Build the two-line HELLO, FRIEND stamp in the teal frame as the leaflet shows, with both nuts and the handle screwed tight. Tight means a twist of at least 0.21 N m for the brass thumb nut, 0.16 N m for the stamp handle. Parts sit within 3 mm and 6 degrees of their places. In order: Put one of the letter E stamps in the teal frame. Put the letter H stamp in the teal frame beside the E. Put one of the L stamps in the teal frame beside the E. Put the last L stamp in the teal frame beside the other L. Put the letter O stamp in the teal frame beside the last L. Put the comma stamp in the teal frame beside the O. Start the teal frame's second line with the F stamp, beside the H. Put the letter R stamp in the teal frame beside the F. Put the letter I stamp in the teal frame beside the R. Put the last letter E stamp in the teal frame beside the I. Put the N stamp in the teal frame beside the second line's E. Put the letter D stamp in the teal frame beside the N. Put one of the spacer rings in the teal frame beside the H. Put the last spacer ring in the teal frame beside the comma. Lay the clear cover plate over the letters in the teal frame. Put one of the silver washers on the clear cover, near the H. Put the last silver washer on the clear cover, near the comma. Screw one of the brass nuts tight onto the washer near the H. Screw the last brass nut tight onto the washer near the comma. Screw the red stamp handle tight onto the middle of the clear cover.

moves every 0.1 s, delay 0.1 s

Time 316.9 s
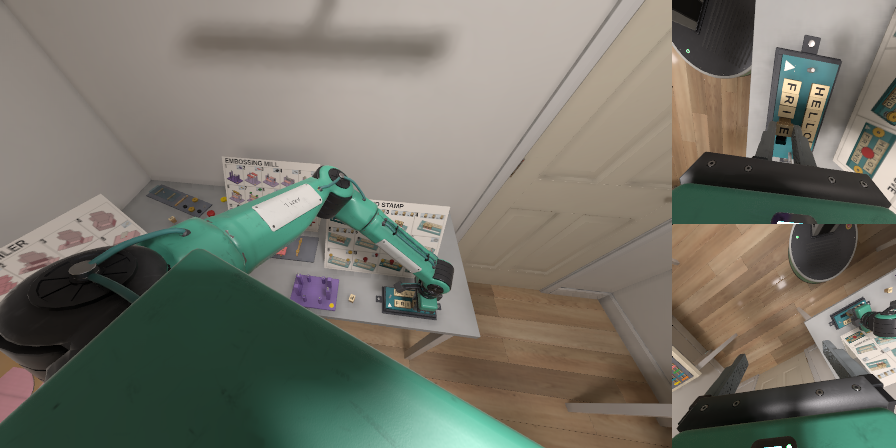C552 R633586257500600499413500549110e652569174 L570695313500600500515500599023e496592343 E529552

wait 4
L499500500
hold
L499500499
L499500499
hold
L499500499
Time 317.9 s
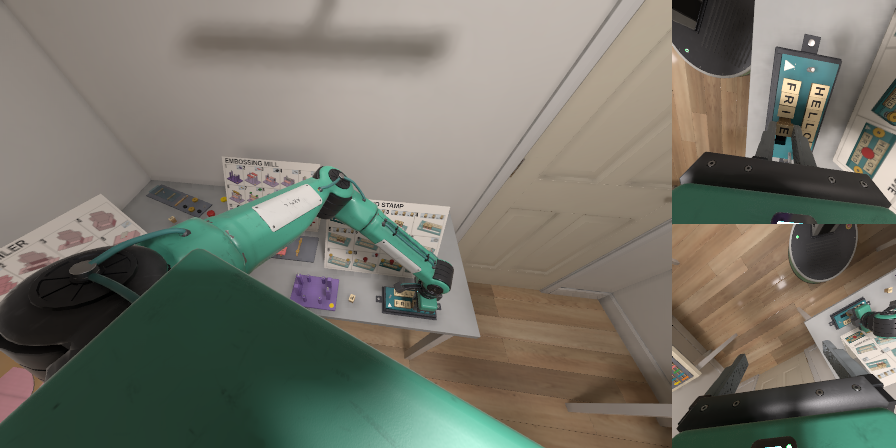C552 R633586256500600499413500549110e652569174 L570695313500600500515500599023e496592343 E529552

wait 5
L498500500
L498502500e503499499
L498503500
L499503500
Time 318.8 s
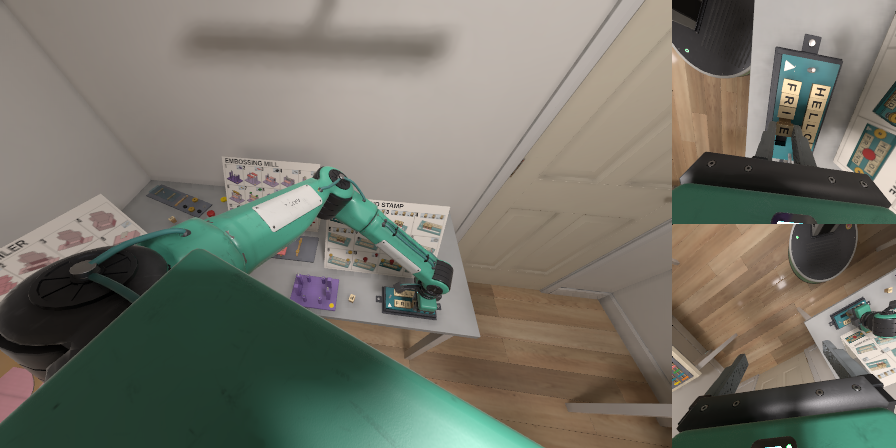C552 R633586256500600499413500549110e652569174 L570696313500600500515500599023e497592343 E529552

L497504500
L495503501
L495503501
L496503501
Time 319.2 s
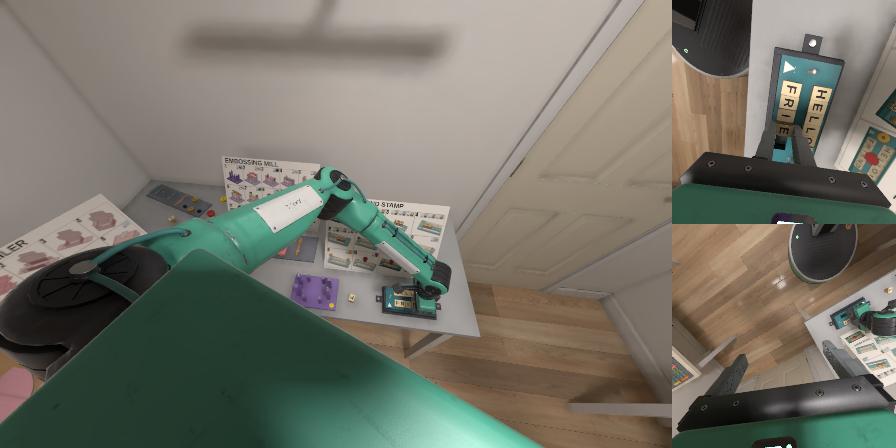C552 R633586256500600499413500549110e652569174 L570697313500600500515500599023e496592343 E529552

L497502500
L499501500
hold
hold
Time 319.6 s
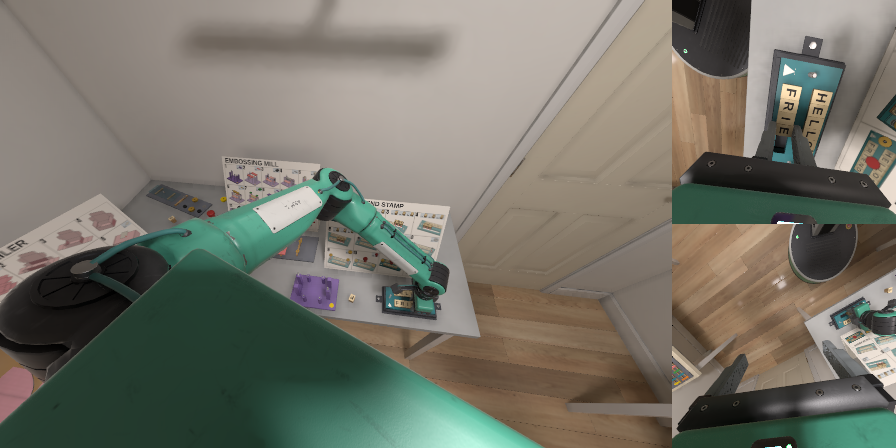C552 R633586257500600499413500549110e652569174 L569699313500600500515500599023e496593343 E529552

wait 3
L498499500500500500514
L498499500500500500506
hold
hold
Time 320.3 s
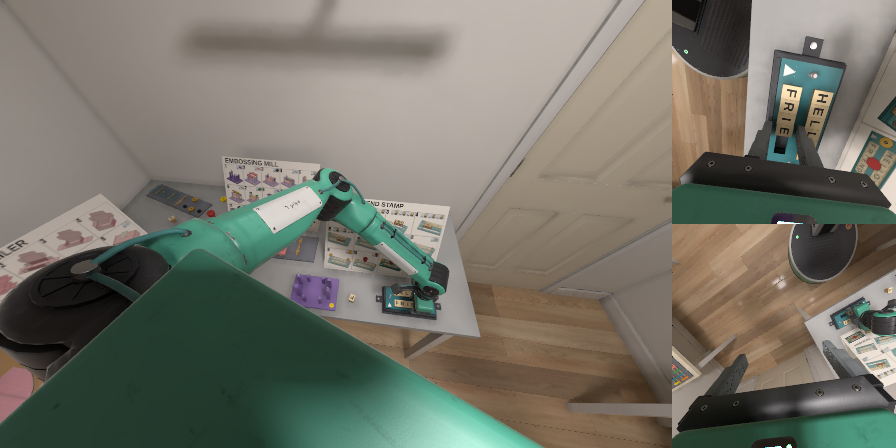C552 R633586257500600499413500549110e652570174 L569699313500600499515501599029e496593343 E529552

hold
hold
L499491499
L498481499
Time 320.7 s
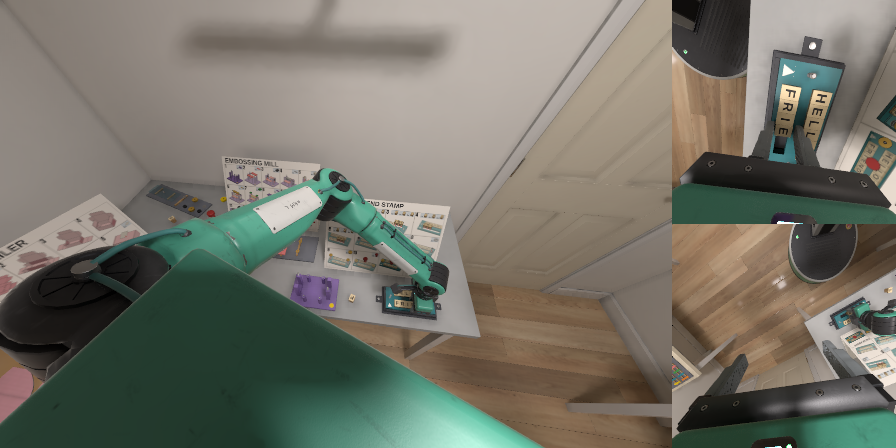C552 R633586256500600499413500549110e652569174 L569698313500600500515500599029e496593343 E529552

L495471501501500500500
L489467502501501500500e492477513
L477468503501503500500e483474517
L463473504500504500511e473476520
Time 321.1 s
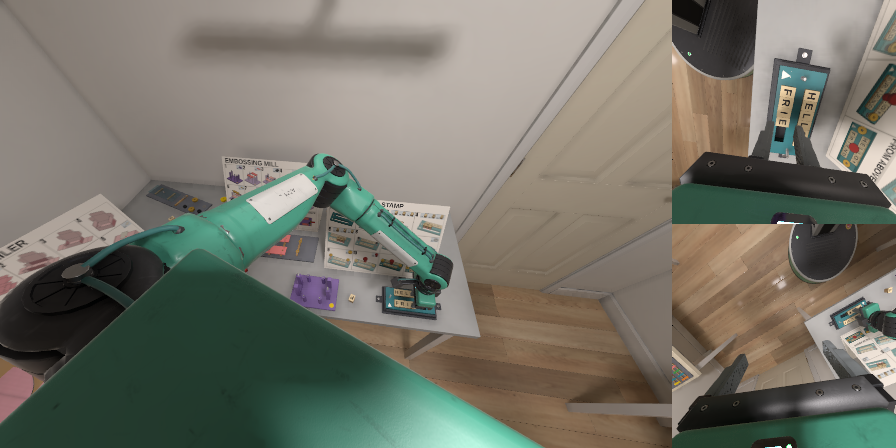C552 R633586256500600499413500549110e652570174 L566687314500600501516499599029e493586347 E529552

L456477505500505500500
L454480506500505500500
L455480506500505500500
L455479507500505501500
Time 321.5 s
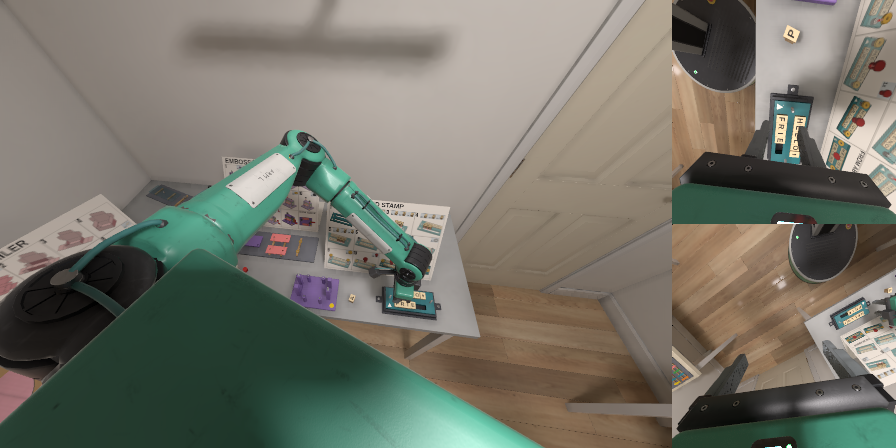C552 R633587256500600499413500549110e652569173 L548677316501600501523499597040e480577356 E529552

L455479508500506501500e462477513
L454480509500506500500e459477511
L453482509500505500500e458479508
L451484508499505501500
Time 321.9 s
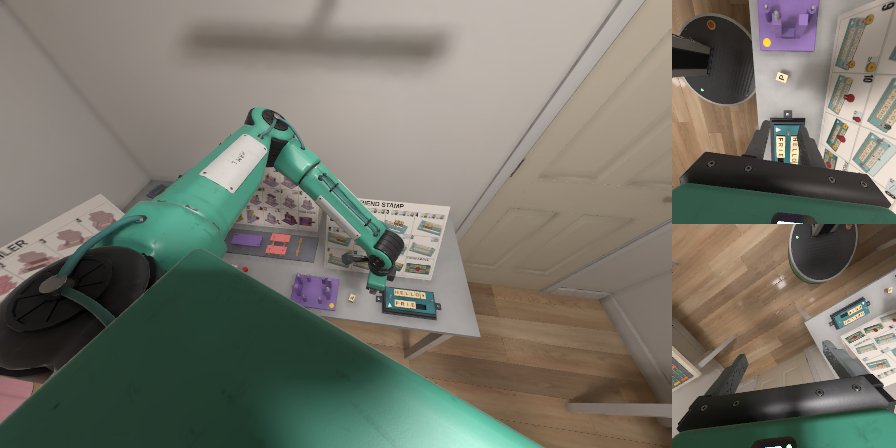C552 R634586256500600499413500549110e652569173 L530668320501600501531498595040e463568361 E529552

L450486507499505501500
L449488505500505501500e445494499
L449490505500505500500e441499494
Re501503503 L450493504500506500500e438504490
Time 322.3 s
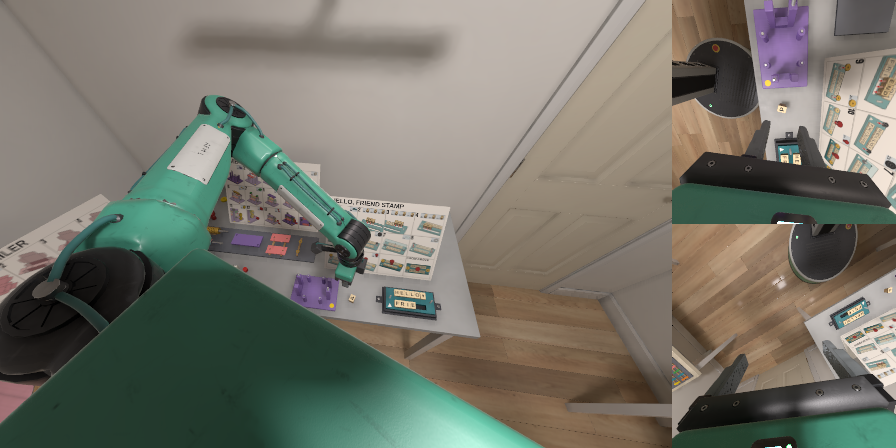C552 R634587256500600499413500549110e652569173 L509663323500600501538499593040e441562363 E529552

L451495504500506500500e438505486
L451496504500505501500e438507481
L451496505500505501500e437505475
Re500501502 L450497505500505500500e439500471
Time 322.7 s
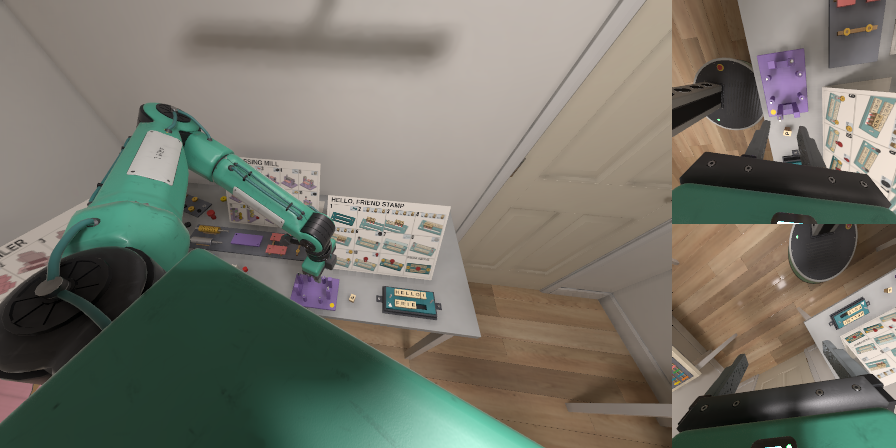C552 R634586256500600499413500549110e653569173 L489660325500600500545499589040e414563357 E529552

L450498505501505500500e440499466
L450499505501505500500e442499461
L450499503500505500500e445497457
L450499503500506500500e450496453
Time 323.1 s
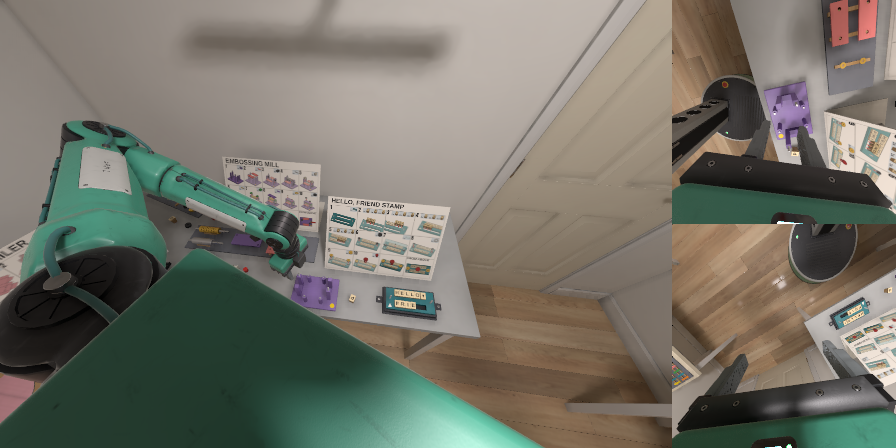C552 R634587256500600499413500549110e653569173 L468660328501600501552499585040e388564342 E529552

L450499502500506501500
L449500502500506501500
L449503503500506500500
L450504504500506500500
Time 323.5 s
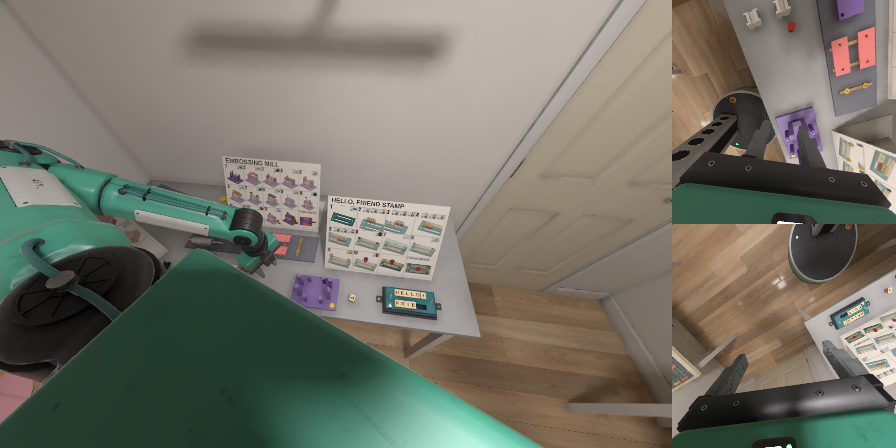C552 R634586257500600499413500549110e653569174 L447660329501600500559499580040e368561321 E529552

L451506503501506500500
L451507502501506501500
L451507503500506501500
L451506505500506500500e487492463
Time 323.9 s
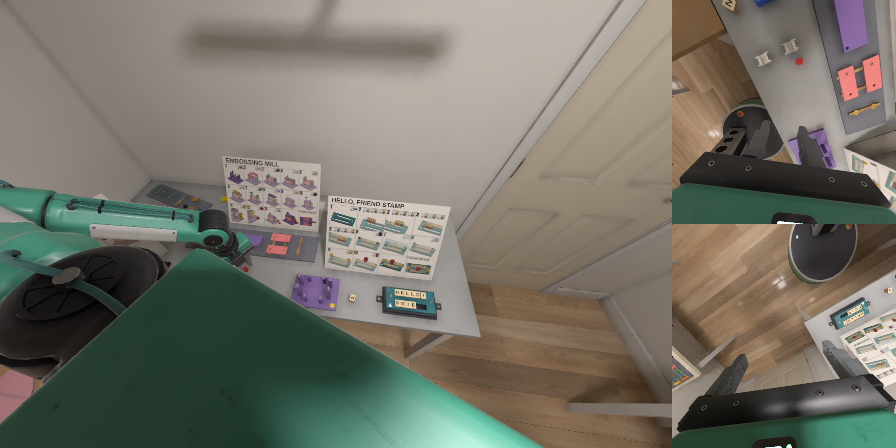C552 R634586257500600499413500549110e653570174 L426663331500600501566499575040e356556301 E529552

L450505504500507500500e489493462
L449505503500507500500
L449506501500506500500
L450508501501506500500e496491478
